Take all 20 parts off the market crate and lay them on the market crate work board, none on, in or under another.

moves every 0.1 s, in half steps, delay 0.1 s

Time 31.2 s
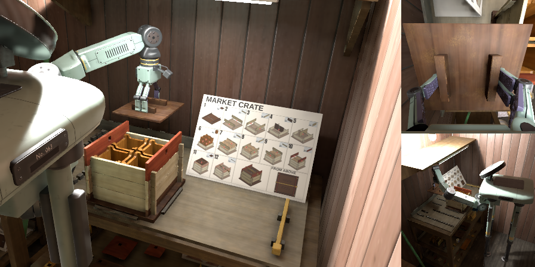C524 R460608547500600499466499406105e390577496

R529538528
R516554516
R505566505
R500568500
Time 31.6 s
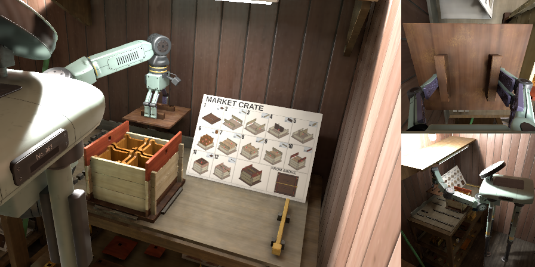C524 R465617552500600500466500406105e397581500

R498570500
R500572500
R500570500
R500568500
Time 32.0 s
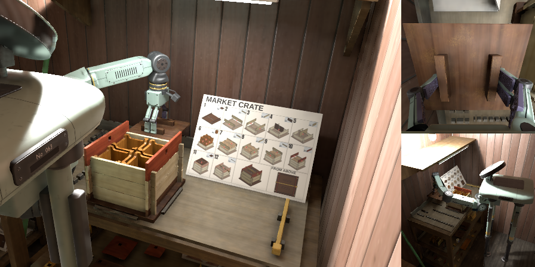C524 R465633552500600500466500406105e392588502

R500568498
R500562500
R498552500
R498540500
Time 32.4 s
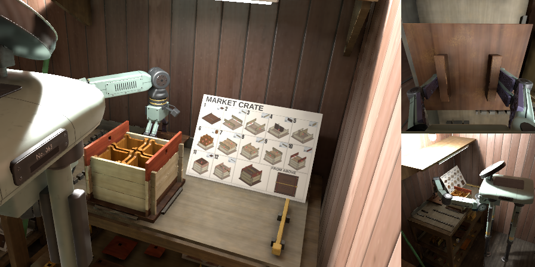C524 R465647552500600500466500406105e390595503

R500530500
R500522500
R500518498
R500516498
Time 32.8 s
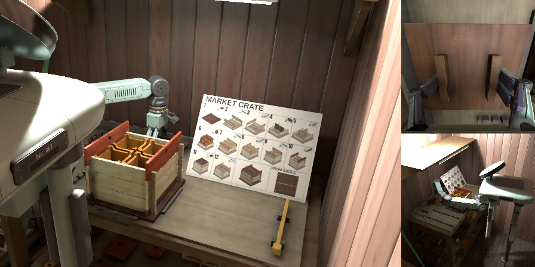C524 R465653552500600500466500406105e389598504

R500512500
R500508500
R500502500
hold
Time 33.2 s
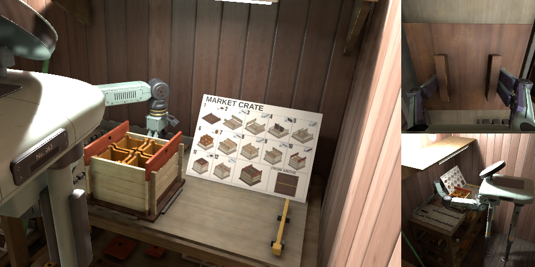C524 R465656552500600500466500406105e388599504

hold
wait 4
R500500498
hold
R500502500
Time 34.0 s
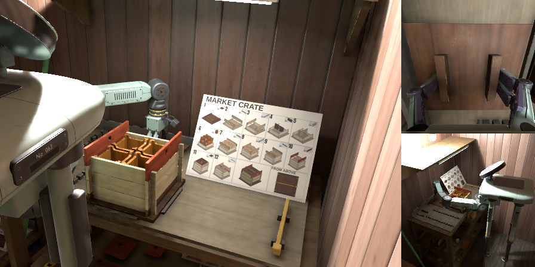C524 R465656552500600500466500406105e388599504

R500502500
R500502500
hold
hold
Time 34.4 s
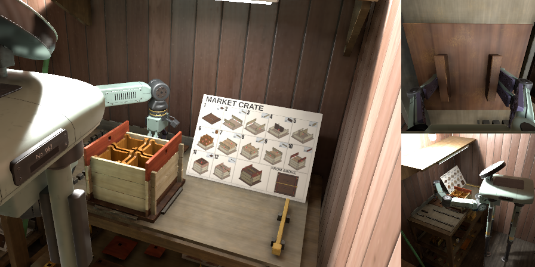C524 R465656552499600500466499406105e389600504

R500502500502500498514
hold
hold
R500500500500500500500
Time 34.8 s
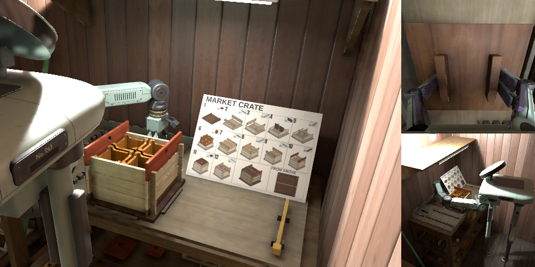C524 R465656552500600500466500406112e388600504

hold
hold
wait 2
R500494500
R500488500
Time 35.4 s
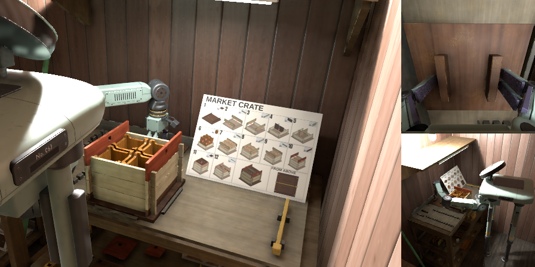C524 R465656552500600500466500406119e388599504

R500476500
R500466500
R496452500
R490442499500500500490
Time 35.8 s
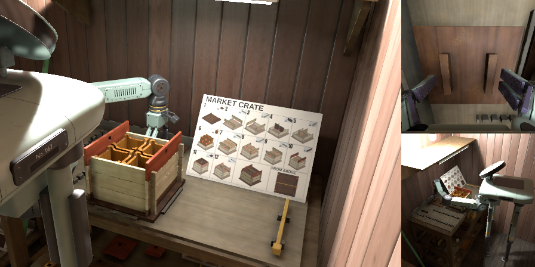C524 R465651552500600500466500406119e389597504

R482432498
R476424497500500500481
R470418498
R464414498500500500485
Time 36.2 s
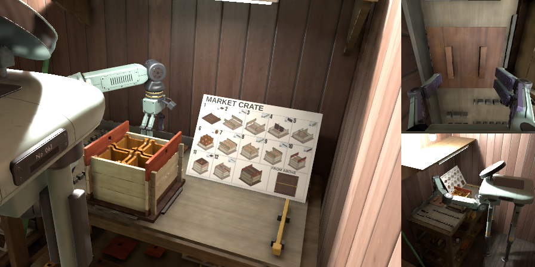C524 R460634551500600501466501406099e387589501

R459420493
R451428488500498502483
R442444479
R433454474498500500484
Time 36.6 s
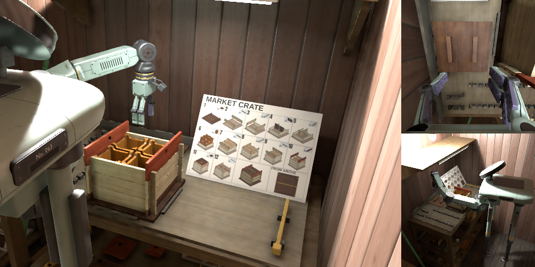C524 R452620549500600501467501406082e383584497

R423460469
R420466464500500500484
R418470462
R419472466498500502487
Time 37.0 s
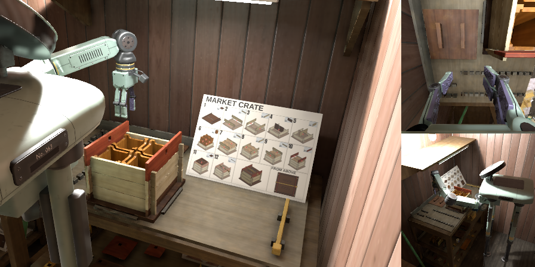C524 R436612542500600501467501406061e371580489

R429476471
R441482475498500500494
R460488481
R473490489
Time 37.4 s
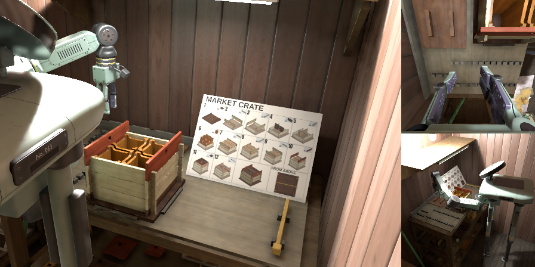C524 R422607536500600501467501406050e360579480

R487496494
hold
hold
hold
hold
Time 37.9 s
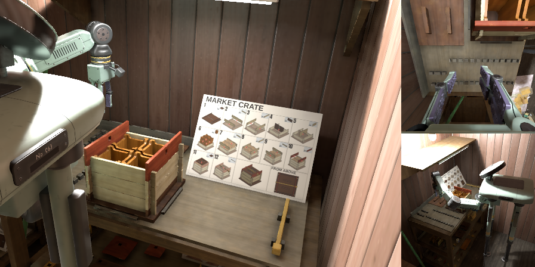C524 R420606535500600500467500406050e358579478

R502500496500504502500
R503500490500510502503
R506498483500520500503
R507498477500528500497
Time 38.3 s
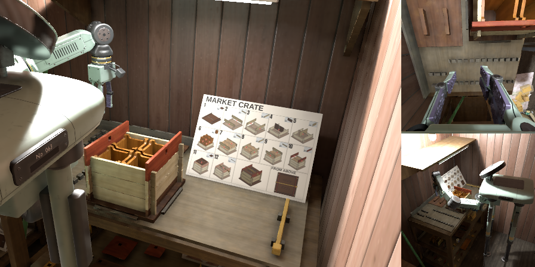C524 R420606534499600500462500408050e358579478

R509500473500532500500
R509500471500532500495
R509500471500534500505
R509500471498536500500
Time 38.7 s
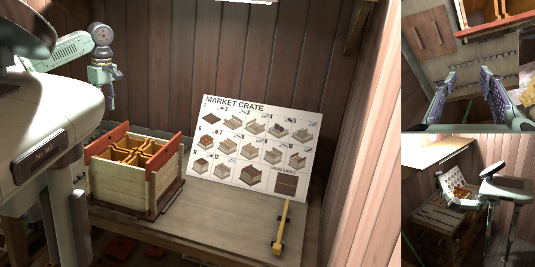C524 R422606528500600501442500419046e356581478

R509500471498534500500
R510500469498534500500e494504497
R510500469500534500500e493490487
R509500471500534500497e494482481
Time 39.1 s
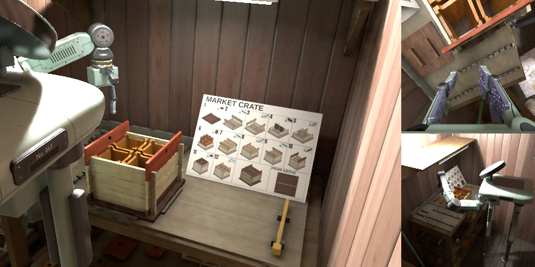C524 R424606522500600500423500436045e355583478

R509500471500534500500e495490489
R509500471498534500496e496504500
R509500471498536500500
R509500471500536500500
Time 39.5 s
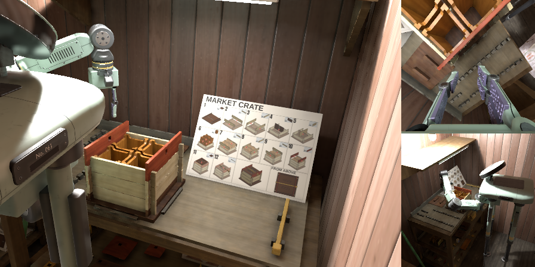C524 R427606516500600500410500457041e354581476

R510500469500534500500e496498496
R510500469498534500497e496484485
R510500469498534500507e497490490
R509500471500534500500
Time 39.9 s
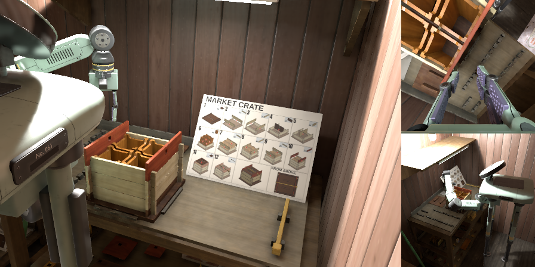C524 R429606509500600500402500481038e353581475

R509500471500536500500
R509500471500534500497
R510500469498534500500e500498498
R510500469498534500500e498484486
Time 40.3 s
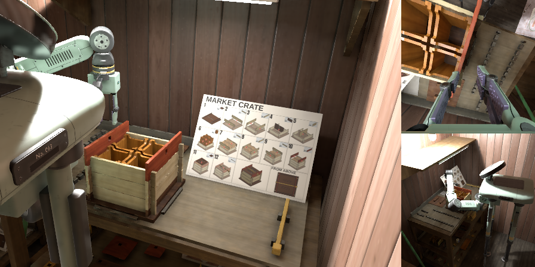C524 R431606503500600501400500507036e353583476

R509500471500532500500e499488492
R509500475500530500500e502502504
R508500481500524500500
R503500488498516500500
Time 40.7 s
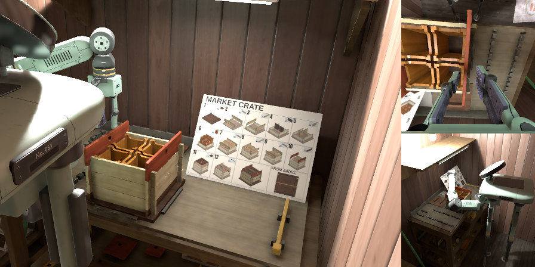C524 R433606497500600501405500531035e353582476

R501500494
hold
hold
R500504498500500500497
R502510498500502500493
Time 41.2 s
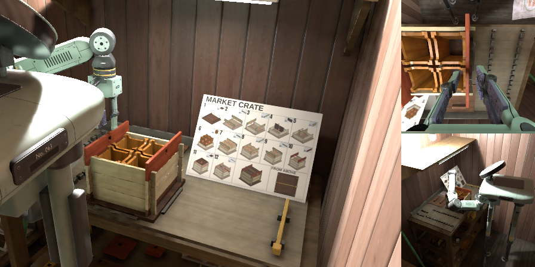C524 R433606496500600500406500534035e353583476

R502518496
R501526494
R500528496500502500500
R500528498500502500496
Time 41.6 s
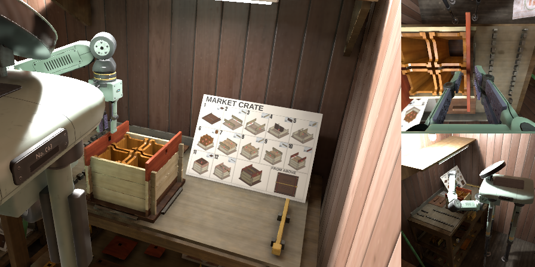C524 R434610495500600500406500534028e353585477

R500526498
R500526498
R500518500
R500512500
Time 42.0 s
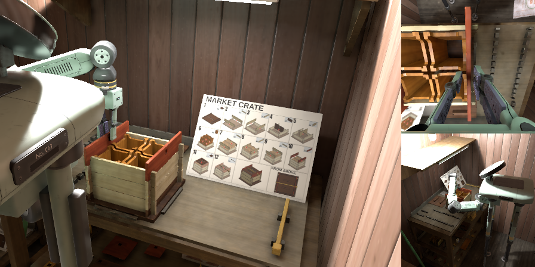C524 R434615495500600500406500535024e351588477

R500506500
hold
hold
R500500500500500500495
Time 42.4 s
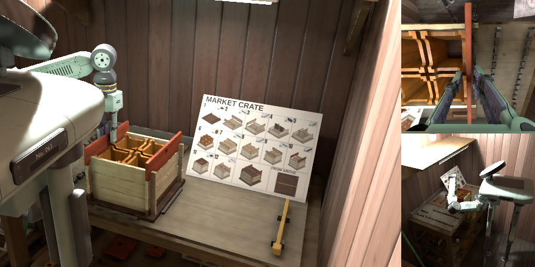C524 R434617495500600500406500535024e351589477

R500500502500498500490
R498500502
hold
hold
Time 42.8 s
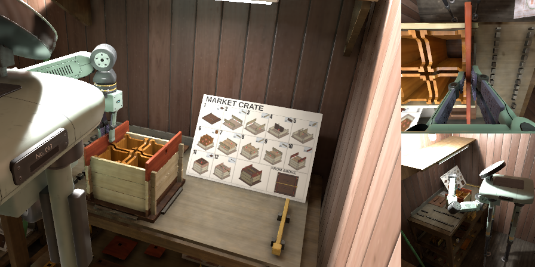C524 R433617495500600500406500534014e351589477

hold
R500500500500500500486
hold
hold
hold
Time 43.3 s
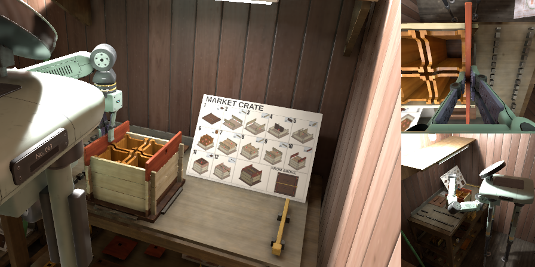C524 R433617495500600500406500534009e351589477

hold
hold
hold
hold
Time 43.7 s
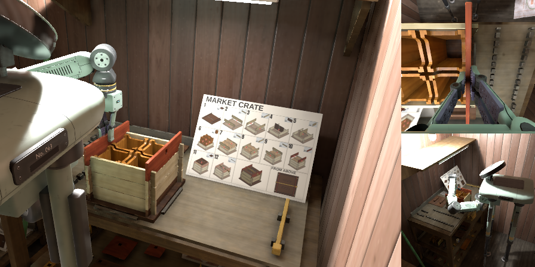C524 R433617495500600500406500534008e351589477

R500496500
R500494500
R502490500
R502488498
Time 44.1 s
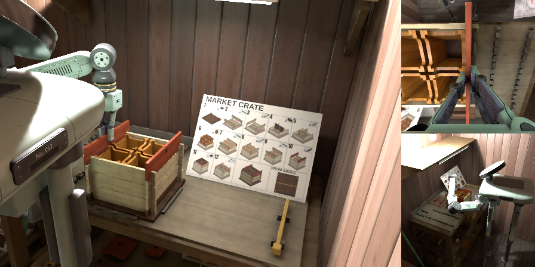C524 R433616495500600500406500534008e351589477

R500484498e503486494
R500484500
R500482500
R500484500
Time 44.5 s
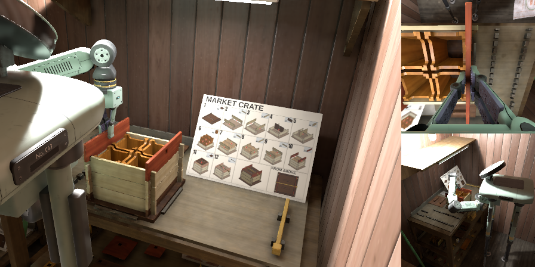C524 R434613495500600500406500534008e352586476

R500484500
R500484500
R500488500
R500494500
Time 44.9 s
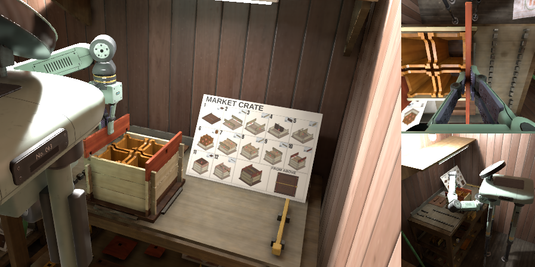C524 R434610495500600500406500534008e353585476

R500498500
hold
hold
R497498506500496500500
R493498511500490500500
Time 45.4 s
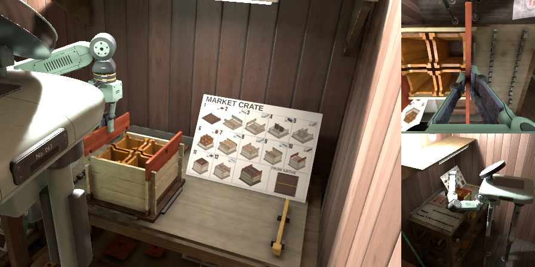C524 R434609495500600500406500534008e353584476

R488498519500482500500
R483500526502476500500
R478498536502470500500
R473496539500466500500
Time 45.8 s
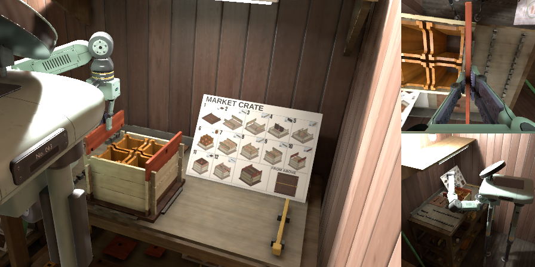C524 R431609499500600500402500521008e351584475

R471496543500464500500e492486479
R473496541502464500500
R475494543502464500500
R475492541502464500500
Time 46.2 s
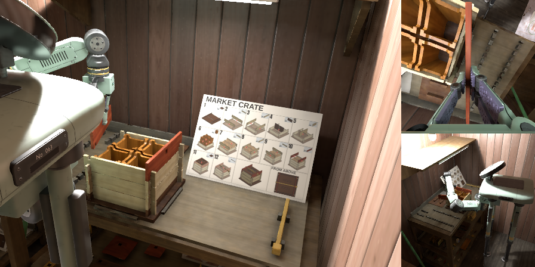C524 R425608508500600500400500495008e350582471

R473496543500464500500
R473498543500464500500
R476500548500464500500
R480502552502464500500
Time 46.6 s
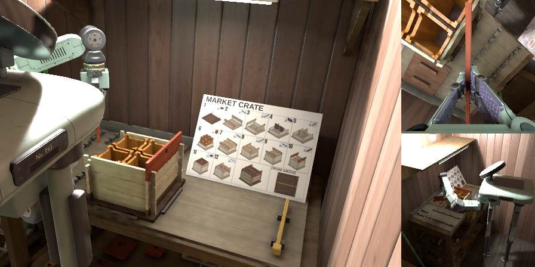C524 R419607518500600500405500469008e350580470

R481506558502464500500
R483510562502464500500
R484512565502464500500
R484512567502464502500e522490517
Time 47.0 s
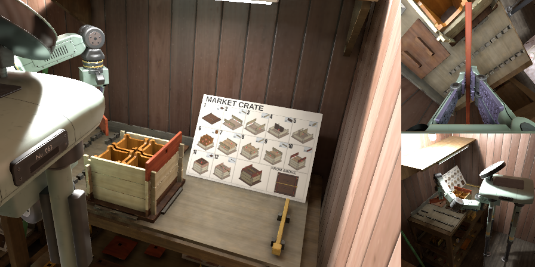C524 R415609530500600500416500445008e352579471

R484510565502464500500e522490519
R486510565502464500500e524496521
R484514565502464500500e523500525
R484518565500464500500
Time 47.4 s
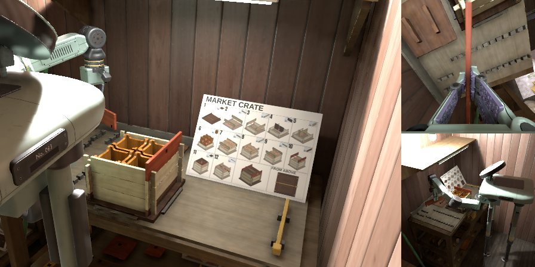C524 R411611544500600500434500425008e357577476

R487528561502464500500
R491544557502466500500
R494562550502470500500
R497574540502474500500
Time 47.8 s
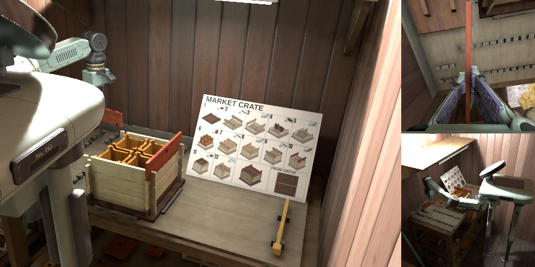C524 R409619556500600500455499411008e361579481

R501578526502480500500
R502576516500488500500
R501570508500494500500
R500558502
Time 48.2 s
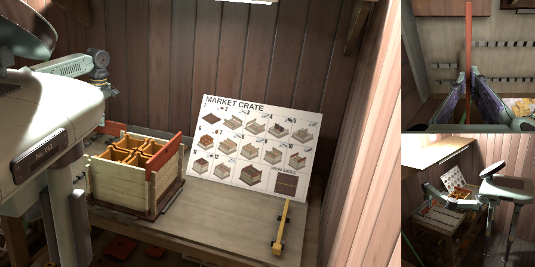C524 R408635561499600500466499406008e361586485

R498544500
R500532500
R500520500
R500510500
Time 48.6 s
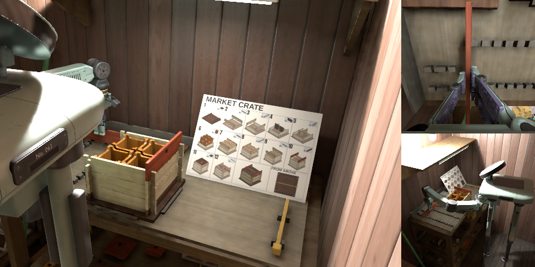C524 R408644562499600500467500406008e359591486

R500502500
hold
R500500500
hold
R500500500
R500502500
R500504500
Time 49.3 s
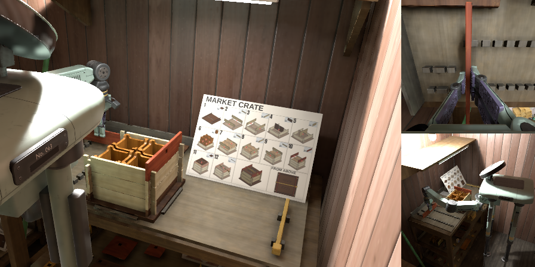C524 R408644562499600500467500406008e359591486

R500508502
R502510502
R502510500
R500510500
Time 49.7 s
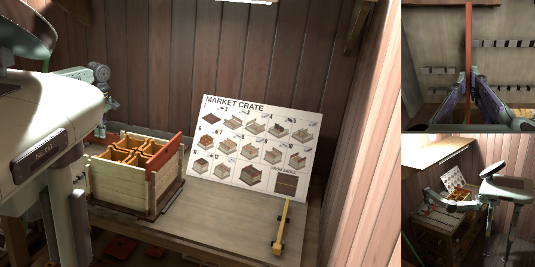C524 R408646562499600500467500406008e359592486

R498508500
R500506500
R500504500
hold
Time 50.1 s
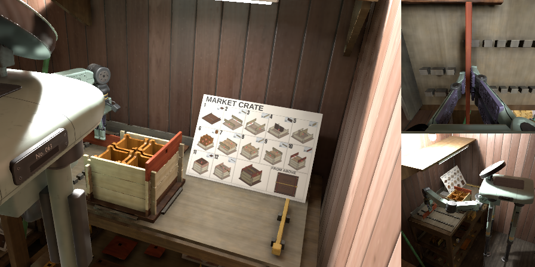C524 R408648562499600500467500406008e359593486

R500500500
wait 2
R500502500
R500504500
R500510500
R500512500
